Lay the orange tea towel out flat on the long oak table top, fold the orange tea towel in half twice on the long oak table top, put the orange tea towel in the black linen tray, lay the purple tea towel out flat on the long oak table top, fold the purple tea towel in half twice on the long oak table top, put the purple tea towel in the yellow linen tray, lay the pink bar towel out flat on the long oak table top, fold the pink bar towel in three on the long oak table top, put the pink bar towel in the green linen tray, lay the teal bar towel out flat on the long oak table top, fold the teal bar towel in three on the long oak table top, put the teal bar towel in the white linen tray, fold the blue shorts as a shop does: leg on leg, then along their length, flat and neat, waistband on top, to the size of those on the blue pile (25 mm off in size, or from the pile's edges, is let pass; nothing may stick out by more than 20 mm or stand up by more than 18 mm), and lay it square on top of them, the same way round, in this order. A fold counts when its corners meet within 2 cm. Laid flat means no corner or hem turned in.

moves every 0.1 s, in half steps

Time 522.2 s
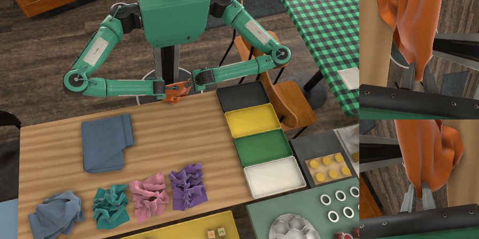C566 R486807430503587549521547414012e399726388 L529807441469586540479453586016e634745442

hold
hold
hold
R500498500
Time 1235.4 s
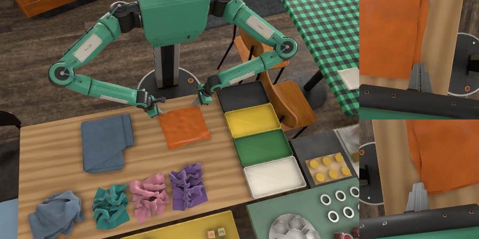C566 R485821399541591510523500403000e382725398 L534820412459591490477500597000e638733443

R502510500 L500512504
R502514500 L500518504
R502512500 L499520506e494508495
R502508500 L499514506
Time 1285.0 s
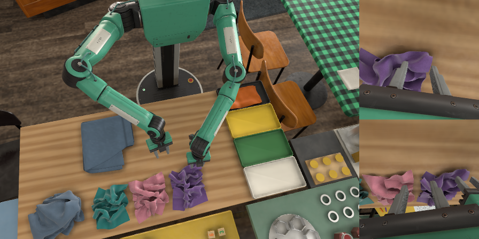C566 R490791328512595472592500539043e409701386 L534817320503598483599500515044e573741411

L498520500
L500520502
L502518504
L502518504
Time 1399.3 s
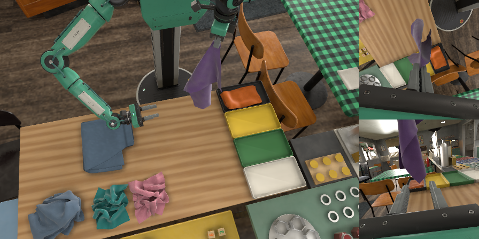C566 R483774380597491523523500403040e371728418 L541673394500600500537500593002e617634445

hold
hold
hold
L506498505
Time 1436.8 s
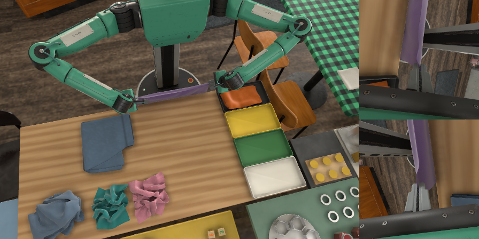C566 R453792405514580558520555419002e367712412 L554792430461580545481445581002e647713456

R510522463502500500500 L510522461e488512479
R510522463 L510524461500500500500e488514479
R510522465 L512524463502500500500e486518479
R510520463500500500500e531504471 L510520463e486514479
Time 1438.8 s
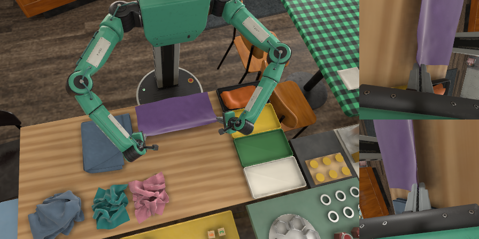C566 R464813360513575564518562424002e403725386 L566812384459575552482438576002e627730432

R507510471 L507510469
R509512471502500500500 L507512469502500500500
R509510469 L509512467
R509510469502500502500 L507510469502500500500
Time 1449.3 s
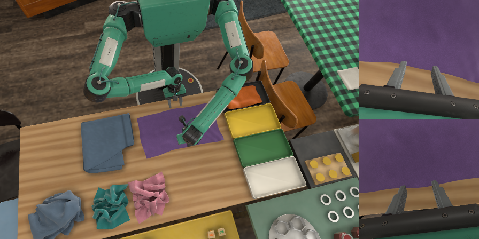C566 R506808403507597475403500474050e424721380 L519806353493597525597500526050e579726410

R502552504 L504550500
R502550504 L504550498
R502548504 L502548500
R499544506 L500548502
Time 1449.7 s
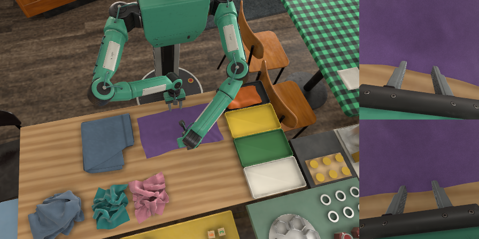C566 R506819403507597476403500474050e425729380 L520817352493596526597500526050e577733410

R500534504 L502536502
R502524500e506510501 L502524502e486514501
R502518502 L502518502
R500514502 L500516502
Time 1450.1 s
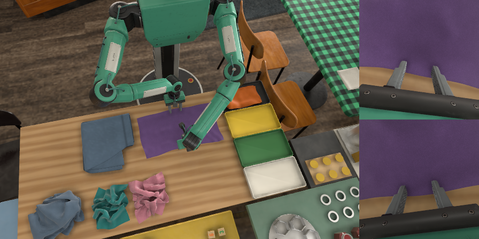C566 R507824403507597475403500474050e427732380 L520823352493596525597500526050e574737410

R500510502 L500510502
hold
hold
R500510502500498500497 L502502502500500500497
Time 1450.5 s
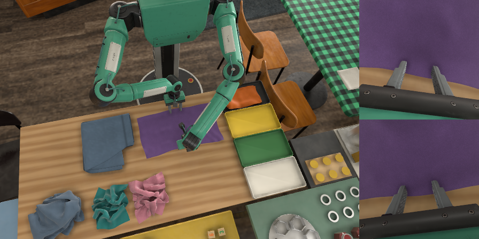C566 R507824403507597475403500474049e427733381 L520824352493597525597500526048e574738410

R500510502500498500496 L502502502500500500496
L500502502500500500497
R498510502502502500497
L502502504500500502497
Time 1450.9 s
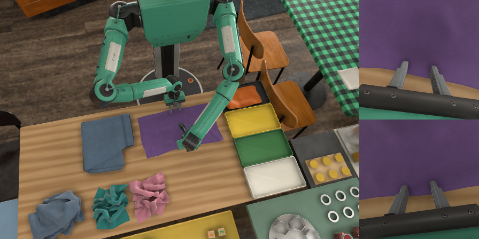C566 R507824403507597475403500474044e427733381 L520824352493597525597500526041e573738410

R498510502500500500497
L502502502500500500497
R500510502500500500497
L500502502500500500497
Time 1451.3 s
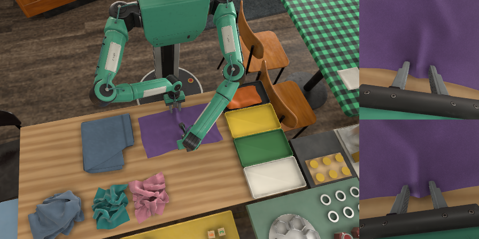C566 R506824403507596475404500474039e427733381 L520824352493597525597500526036e574738410

R500510502502500500497
L502502504500500500497
R498510502500500500497
L502502502500500500497
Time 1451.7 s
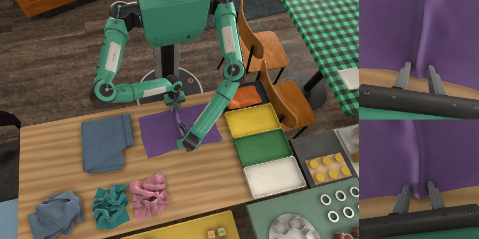C566 R506824403507596475404500473034e427733381 L520824352493597525597500525030e574738410

R500510502500500500497
L500502504500498500497
R500510500502502500497
L502502502500500500497
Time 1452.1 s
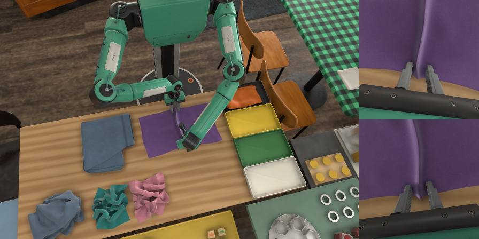C566 R507824403507597475403500474029e427733381 L520824352493597525597500526024e574738410

R498510502500500500497
L502502502500500500497
R500510502500500502497
L502502502500500500497
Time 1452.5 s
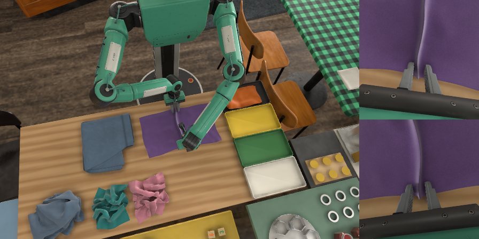C566 R507824403506596474404499474024e427733381 L520824352493597525597500526018e574738410

R500510500502500500497
L502502504500500500497
R498510500500500500497
L502502502500500500497
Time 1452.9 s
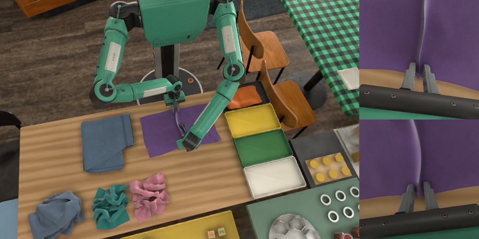C566 R507824403507597475404500473019e427733381 L520824352493597525597500526013e574738410

R498510500500500500497
L502502502500500500497
R498510502500502500497
L502502502500500500497
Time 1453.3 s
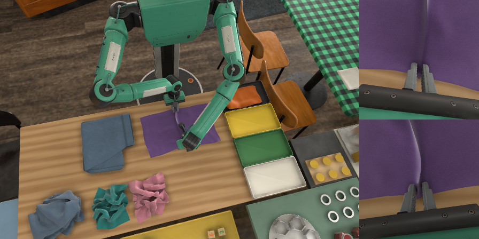C566 R506824403507596475403500474014e426733381 L520824352493597525597500526004e574738410

R500510502500500502497
L502502504500500500497
R500510502502500500497
hold
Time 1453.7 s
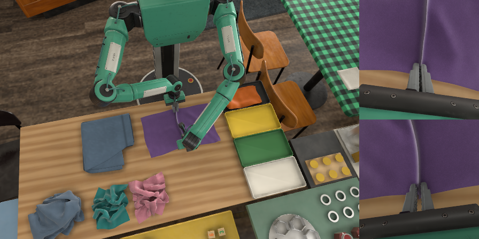C566 R507824403507597475404500474008e427733381 L520824352493597524597500526002e574738410

R498510500500500500497
hold
L502502502502500500508
hold
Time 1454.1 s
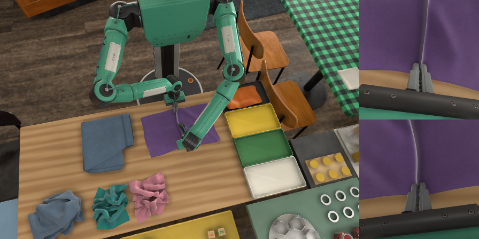C566 R507824403507597475404500473003e426733381 L520824352493597525597500526003e574738410

hold
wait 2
R498510500500500502497 L502502502500500500504
hold
hold
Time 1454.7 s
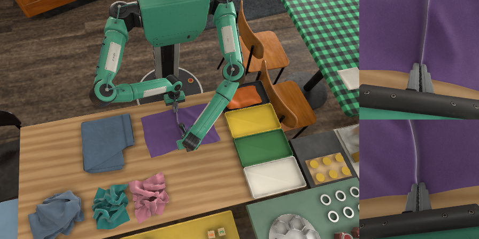C566 R507824403507597475404500473002e427733381 L520824352493597525597500525003e573738410

R500510502500502500504
hold
hold
R500492500 L502486504
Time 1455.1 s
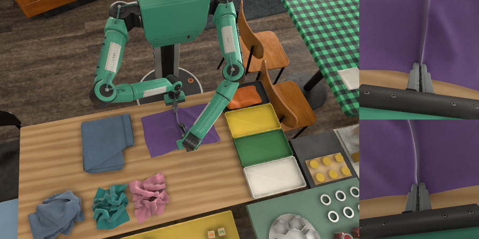C566 R506824403507597475403500474002e427733381 L520824352493597525597500525003e573738410

R500476500 L502468504
R500462500e496470498 L502458504
R500456504 L500456504
R500456504 L500456504
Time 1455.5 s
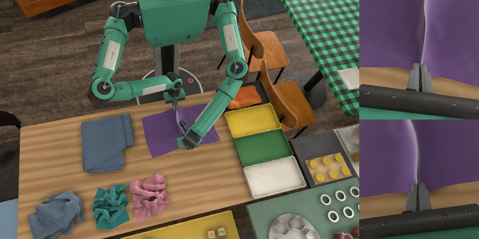C566 R506816403507597475403500474002e426728380 L520816352493597525597500525003e576733410

R500460502 L502458502
R502460502 L504460502
R502460502 L502460502
R502460502e496470500 L502458502
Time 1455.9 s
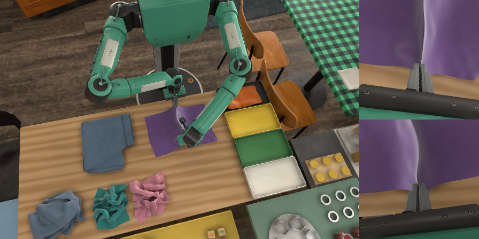C566 R506808403507597475403500474002e424723380 L520807352493597525597500526003e578728410

R502460502 L502458504
R502460502 L502458504
R502460502 L502458502
R502452504 L500452502
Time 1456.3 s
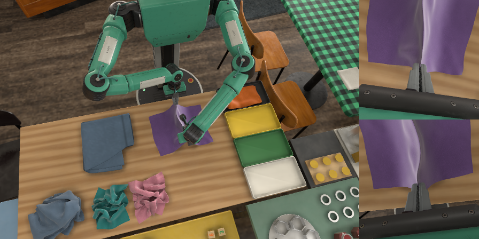C566 R507799403507597475403500474002e423717380 L520798352493597525597500526003e580723410

R502444502e494460503 L498444504
R502440502 L500440504
R502440502 L504440502
R502442502 L504442502
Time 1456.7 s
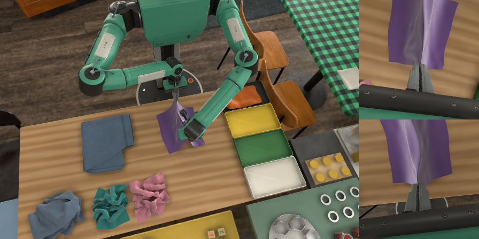C566 R507787403507597475403500474002e422709381 L520786352493597525597500526003e582716410

R502442500 L502440504
R500442500e489462509 L502440504
R500442502e489462511 L502442502e498468504
R500442502e489466511 L502442502
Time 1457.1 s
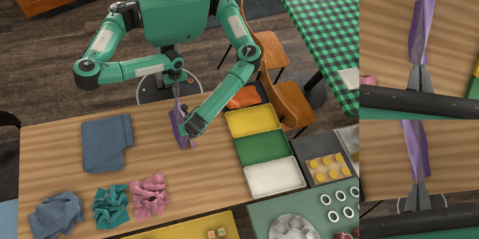C566 R507774403507597475403500474002e420701383 L520773352493597525597500526003e583709411

R500448502e489472509 L500444504
R502468502 L500464504
hold
hold
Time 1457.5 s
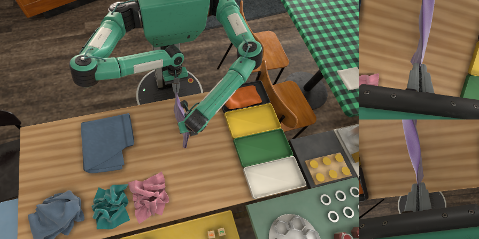C566 R507769403507597475403500474002e419696384 L520767353493597525597500526003e582705411

hold
hold
R500498504
hold
